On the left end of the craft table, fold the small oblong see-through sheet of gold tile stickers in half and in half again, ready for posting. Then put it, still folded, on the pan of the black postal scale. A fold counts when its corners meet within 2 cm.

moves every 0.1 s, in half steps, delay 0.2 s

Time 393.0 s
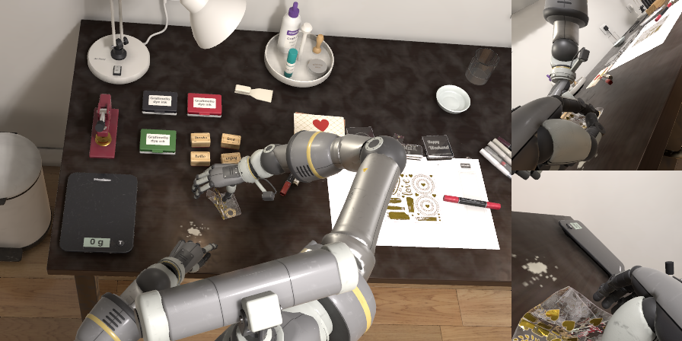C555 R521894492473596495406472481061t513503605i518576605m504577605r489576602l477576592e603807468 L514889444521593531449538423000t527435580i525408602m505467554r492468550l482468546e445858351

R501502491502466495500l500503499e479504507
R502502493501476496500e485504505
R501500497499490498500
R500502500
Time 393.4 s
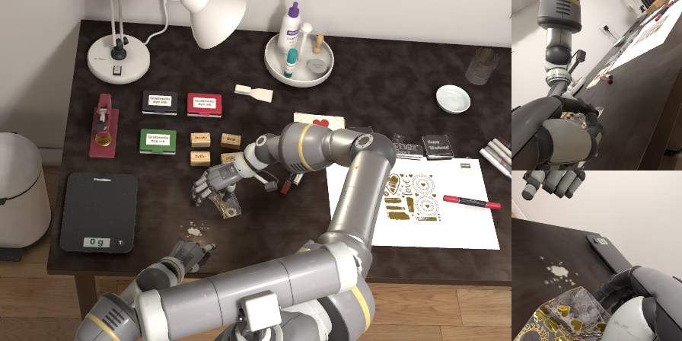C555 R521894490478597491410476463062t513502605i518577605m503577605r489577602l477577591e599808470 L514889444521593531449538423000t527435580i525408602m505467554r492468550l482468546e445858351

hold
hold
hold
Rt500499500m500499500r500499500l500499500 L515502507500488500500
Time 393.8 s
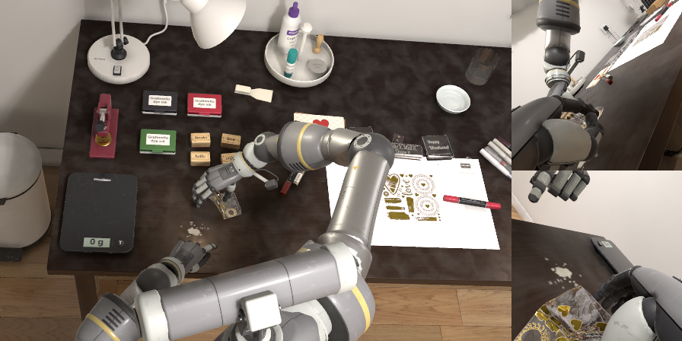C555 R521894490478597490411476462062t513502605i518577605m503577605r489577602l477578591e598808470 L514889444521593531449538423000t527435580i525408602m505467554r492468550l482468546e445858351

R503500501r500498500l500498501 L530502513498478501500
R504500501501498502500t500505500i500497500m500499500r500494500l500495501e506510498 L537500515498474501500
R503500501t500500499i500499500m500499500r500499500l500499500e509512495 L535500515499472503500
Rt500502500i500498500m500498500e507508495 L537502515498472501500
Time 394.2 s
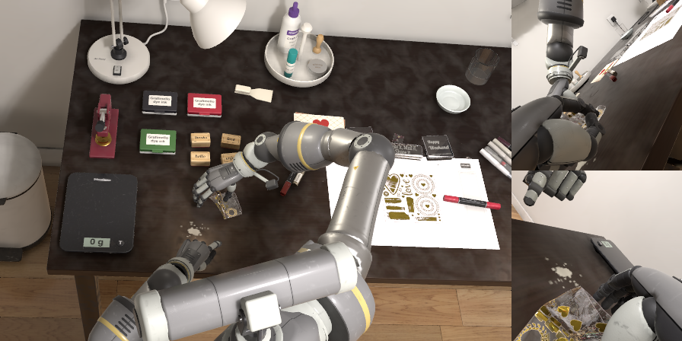C555 R522894490477597490411475461061t513502605i518576605m503576605r489575602l477576591e599809470 L519889447517593533459537416000t527435580i525408602m505467554r492468550l482468546e454866351

R503500501499502503500t500503500i500497500m500497500r500498500l500499500 L536502517500472500500
Rt500501500i500499500m500499500r500499500l500499501 L531504523500472500500
R503500501t500503500i500499500m500499500r500497500l500498501 L531506527499472503500
Rt500508500i500496500m500498500r500495500l500495500 L530506532499472503500e565516528
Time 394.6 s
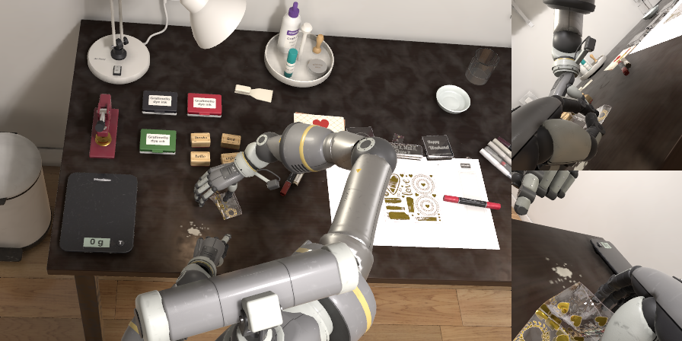C555 R522894490476597490411474462055t513505605i518573605m503574605r489573602l477574592e600810469 L526890451509593535478536409000t527435580i525408602m505467554r492468550l482468546e470874353

R503500501499500503500t499500500i499500500m500499500r500499500l500499500 L530506532498474501500e552504534
Rt500504500i500497500m500498500r500497500l500498499 L530506532498474501500e546494539
Rt500498500i500499500r500502500l500502500 L528506530498474501500e540488541
R502500499r500501500 L521510531500476500500e531484540
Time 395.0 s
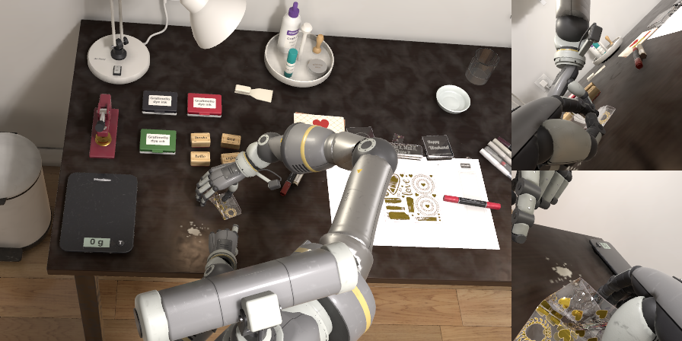C555 R523894491475596489411473462050t513509605i517571605m503572605r489570602l477571592e601811469 L534891459500594534500534406000t527435580i525408602m505467554r492468550l482468546e482876361

R503500501t500499500m500498500r500501500l500501500 L513516531500478500500e522482539
R503500501499500503500 L509516533500480500500e520478539
R503500501t500501500i500499500r500499500l500499500 L508516535500482500500e520476539
Rt500503500i500498500r500496500l500496500 L501522538500488500500e509472537
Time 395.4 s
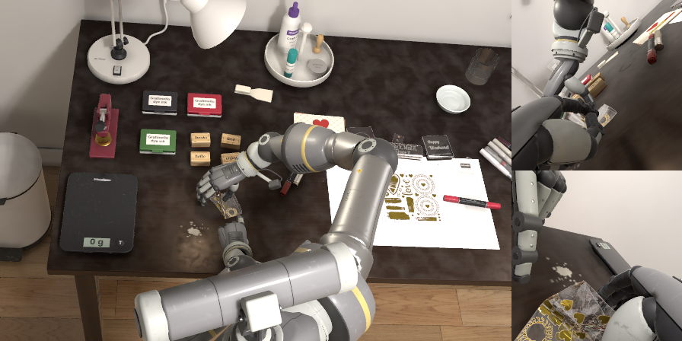C555 R523894491474596489412472462049t513508605i518570605m503570605r489571602l477572592e601811469 L536895466495594534515534407000t527435580i525408602m505467554r492468550l482468546e488872369

R503502501498500501500t500508500i500496500m500498500r500494500l500494500 L490528538e497472533
Rt500500499i501500500m500499500r500499500l500499500 L487526530e497482520
Rt500504500i500497500m500497500r500498500l500498500 L493520517e503494508
R502498499501500502500t500498500i500499500m500499500r500502500l500502500 L498516507e504500501
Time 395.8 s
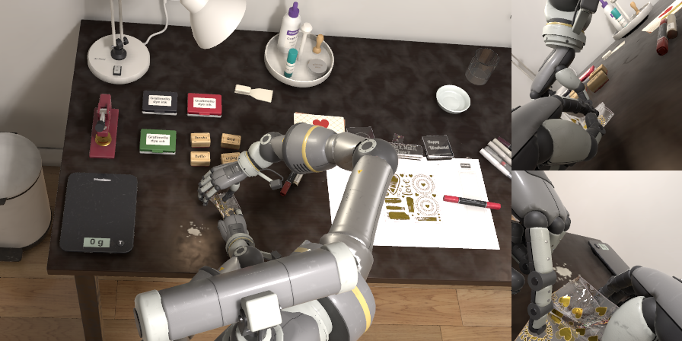C555 R523894491474596488412471463043t513512604i518568605m503569605r489567602l477568592e601811469 L535900473494594533519534408000t527435580i525408602m505467554r492468550l482468546e489866376

Rt500500501m500498500r501500500l500501500 L500514500
R503502501499500503500t500499500r500501500l500501500 L500512500
L498510501
Li499500500
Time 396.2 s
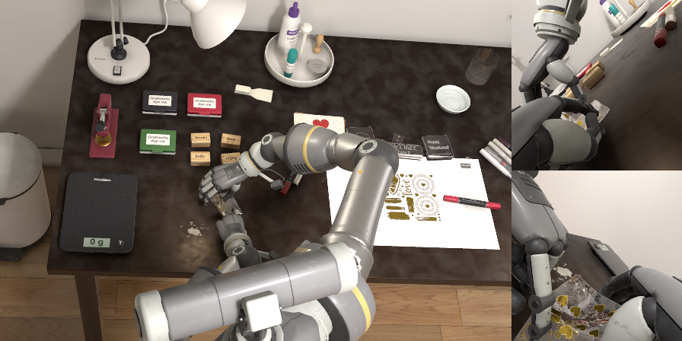C555 R524894491472595488412470463042t512512605i518567605m503567605r490567602l477569592e601812469 L535902474494594533518534408000t527435580i525407602m505467554r492468550l482468546e490867376

hold
Li499502501
hold
R500498500500498500500t500502500i500498500m500498500r500498500l500499500 Li499504501
R501496497501496497500t500503500m500499500r500497500l500498500
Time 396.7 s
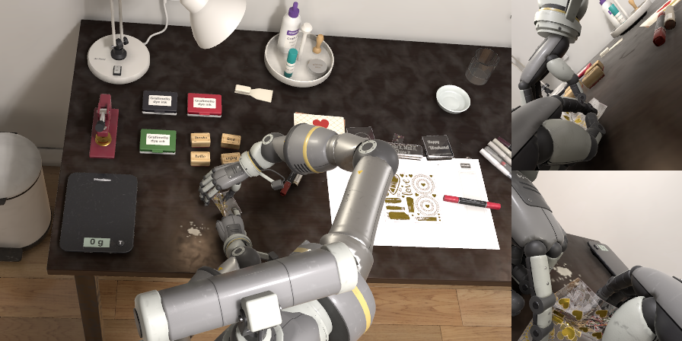C555 R524894491472595488412470463042t513512605i518567605m503567605r489567602l477569592e601812469 L535903474494594534518534408000t527435580i524405601m505467554r492468550l482468546e490867376

R502496495504494492500t500508499i500496499m500498499r500495500l500495500e508500497
R502492493506494487500t500502500i500497500m500497500r500498500l500498500 Li500505502
R502490493507492485500t500501500i500499500m500499500r500496500l500496500
R499486492506490487500t500504500i500497500m500498500r500496500l500496500
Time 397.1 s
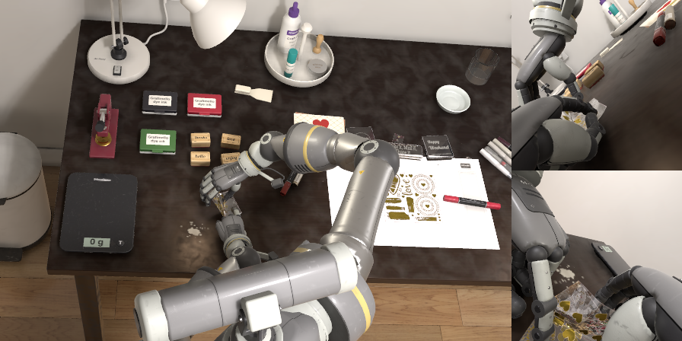C555 R525893490478597489412476458033t513517604i518563605m503564605r489563602l477565592e602811468 L535903474494594534518534408000t527435580i524406601m505467554r492468550l482468546e490867376

R498490494506492487500t500502500m500498500r500497500l500498500e500494500 Li499505502
R497492497505496490500t500504500i500495500m500495500r500496500l500497500 Li499506502
R500496500502498495500t500503500i500496500l500497500
Ri500496500m500495500
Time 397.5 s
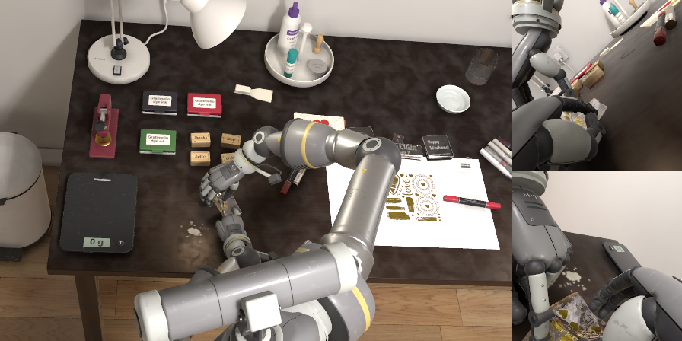C555 R525891489488599493413486453028t513519604i518560605m503561605r489559602l477562592e602809468 L535903474494594534518535408000t527435580i524406601m505467554r492468550l482468546e490867376

R500500500t500504500i500499500m500499500 Li499506502
Rt499500500m500499500r500498500l500498500
Rt500503500i500497500m500497500r500497500l500497500
Ri500499500m500499500 Li500506503
Rt501507498i500496499m500498499
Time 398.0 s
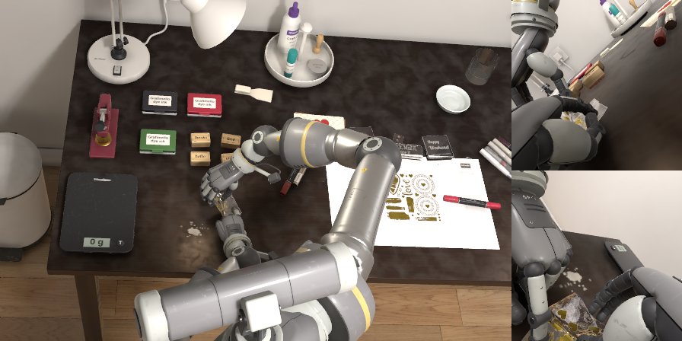C555 R525891489488599493413486452022t512523604i518557605m503557605r489556602l477558592e602809468 L535903474494594534518535408000t527435580i524407601m505467554r492468550l482468546e490867376

Rt500501500i500498500m500498500
Rt500502500i500499500m500499500r500497500l500496500 L500506500498500501500i500504502
Rt499497501i500501501r500499500l500499500 Li500505502
Rt499500500i500500501r500499500l500499500
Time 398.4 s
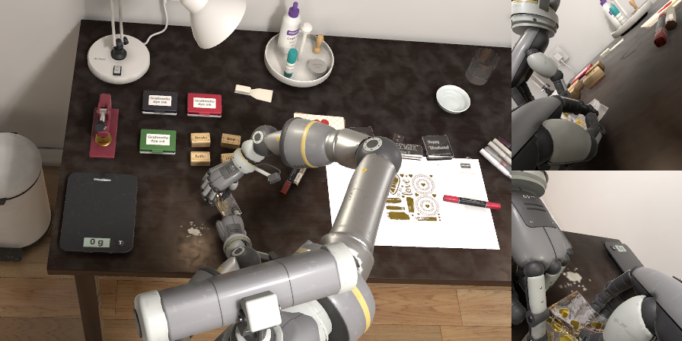C555 R525891489488599493413486452015t513526604i518553605m503555605r489554602l476556592e602809468 L535903474494594534518535408000t527435580i524408603m505467554r492468550l482468546e490867376

Rt500505499i500497500m500498500r500496500l501497500
Rt500502500r500498500l500498500 Li500505501
Rm500499500r500497500l500497500
Rt501504499i500496499m500499500r500497500l500497500
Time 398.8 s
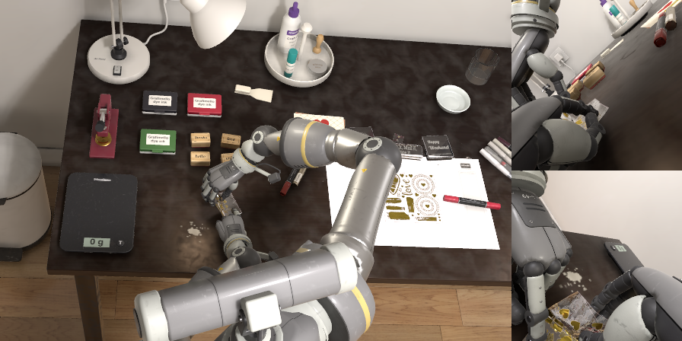C555 R525891489488599493413486452011t513529604i518552605m503553605r489550602l477552592e602809468 L535903474494594535518535408000t527435580i524407602m505467554r492468550l482468546e490867376

Rt501509497i500494498m500498499l500497500
L499504498i499506501
Rr500498500l500498500
Li499506502
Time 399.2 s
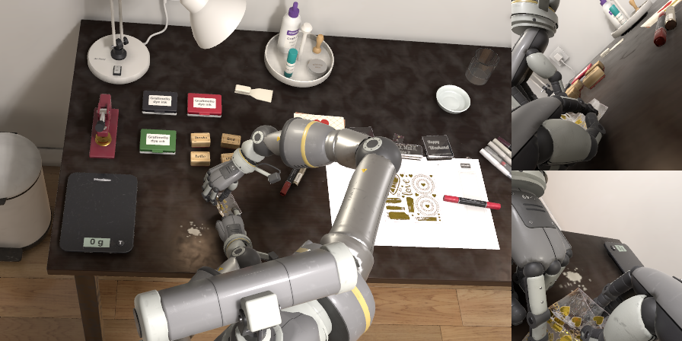C555 R525891489488599493413486452002t513534602i518547604m503551604r489548602l476549592e602809468 L535903474494594534518535408000t527435580i524408602m505467554r492468550l482468546e490867376

hold
hold
Li500506502
Rm500499500
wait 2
R503506501493500511500 Li500505502
R505510502487500524500
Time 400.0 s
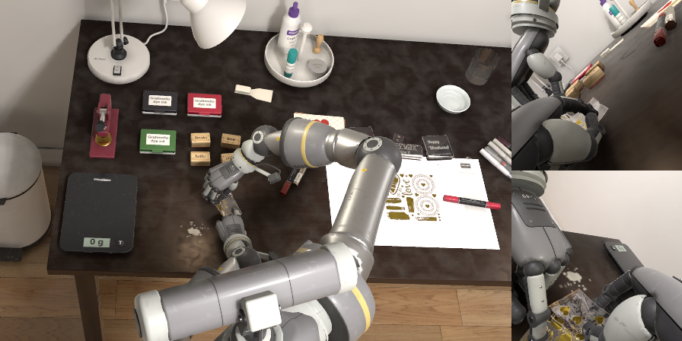C555 R524891489487599493413485452001t513535602i518547604m503550604r489547603l477548592e602809468 L535903474494594534518535408000t527435580i524408602m505467554r492468550l482468546e490867376

R506512504484500527500
R503510503486500526500
R501510502490500519500
R500512500
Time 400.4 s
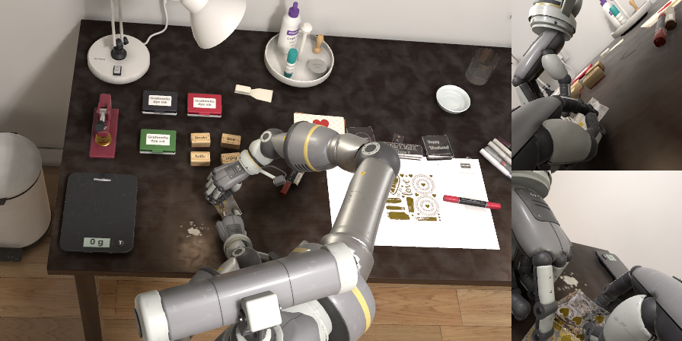C555 R525893489470594483418466455001t513535602i518547604m503550604r489547603l477548592e602814468 L535903474494594534518535408000t527435580i524408602m505467554r492468550l482468546e490867376

R500512500500500500500
R500510500502500495500
R500508500502500495500
hold
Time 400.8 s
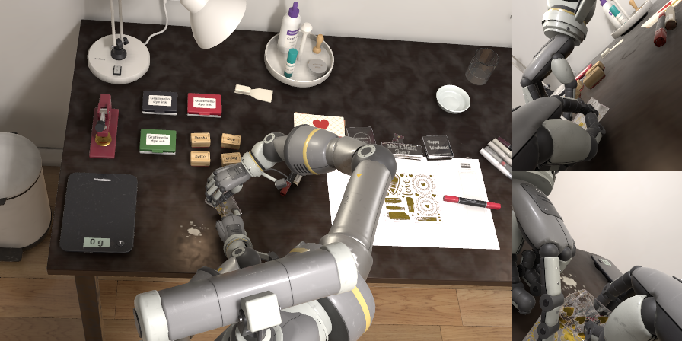C555 R525894489468593482418463455000t513536601i518548604m503550604r489547603l477548592e601815468 L535903474494594534518535408000t527435580i524408602m505467554r492468550l482468546e490867376

hold
hold
R500496500503500497500 Li500505501
R499490498506500492500
R497488499507500485500
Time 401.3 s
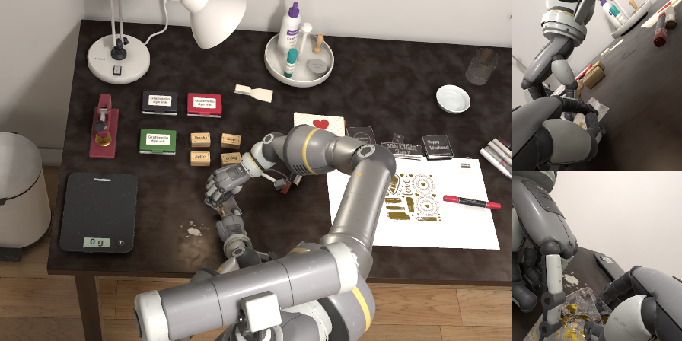C555 R525895489469594483418465455000t513536601i518548604m503550604r489547603l477548592e602815468 L535903474494594534518535408000t527435580i524408602m505467554r492468550l482468546e490867376

R497486499512500479500
R497486499514500478500
R497490499510500481500
R496494501504500488500t500499501i500499500r500501500l500501500
